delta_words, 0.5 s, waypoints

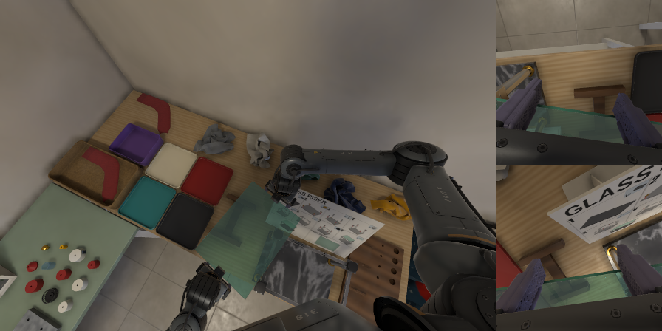R 123 764 175, 0 100 0, 77 -1 -63, 94. L -113 765 -114, 0 100 0, -77 0 63, 94. Base. Head -17 68. Camera 1026, 0 92 38, 100 0 0

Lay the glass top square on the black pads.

R left 5 up 3 near 3 tipnear 1 tipleft 1 L right 3 up 4 away 6 tipaway 1 tipright 1 B491497475
